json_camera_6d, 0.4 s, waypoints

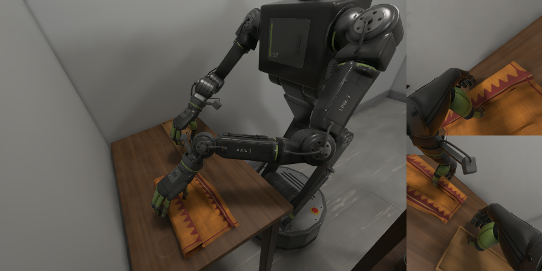R -68 26 758, 2 84 54, -84 31 -44, 28, tips 15 25 124, 21 68 125, 4 68 125, -13 69 121, -27 71 109. L -98 210 602, 0 85 53, 88 -25 40, 67, tips 15 -6 124, 21 -87 126, 4 -87 125, -12 -88 121, -27 -89 109. Base. Camera 549, -14 -79 -60
{"right": {"position": [-0.068, 0.026, 0.758], "rotation": [0.537, 0.446, -0.716, -0.843, 0.307, -0.441], "gripper": 0.028, "thumb": [0.015, 0.025, 0.124], "index": [0.021, 0.068, 0.125], "middle": [0.004, 0.068, 0.125], "ring": [-0.013, 0.069, 0.121], "little": [-0.027, 0.071, 0.109]}, "left": {"position": [-0.098, 0.210, 0.602], "rotation": [-0.472, -0.469, 0.746, 0.881, -0.250, 0.401], "gripper": 0.067, "thumb": [0.015, -0.006, 0.124], "index": [0.021, -0.087, 0.126], "middle": [0.004, -0.087, 0.125], "ring": [-0.012, -0.088, 0.121], "little": [-0.027, -0.089, 0.109]}, "base": [0.000, 0.000, 0.000]}

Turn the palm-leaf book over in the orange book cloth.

{"right": {"position": [-0.067, 0.026, 0.758], "rotation": [0.537, 0.446, -0.716, -0.843, 0.307, -0.441], "gripper": 0.028, "thumb": [0.015, 0.025, 0.124], "index": [0.021, 0.068, 0.125], "middle": [0.004, 0.068, 0.125], "ring": [-0.013, 0.069, 0.121], "little": [-0.027, 0.071, 0.109]}, "left": {"position": [-0.101, 0.216, 0.605], "rotation": [-0.479, -0.471, 0.741, 0.857, -0.436, 0.276], "gripper": 0.066, "thumb": [0.015, -0.006, 0.124], "index": [0.021, -0.088, 0.126], "middle": [0.004, -0.087, 0.125], "ring": [-0.012, -0.088, 0.121], "little": [-0.028, -0.090, 0.109]}, "base": [0.000, 0.000, 0.000]}
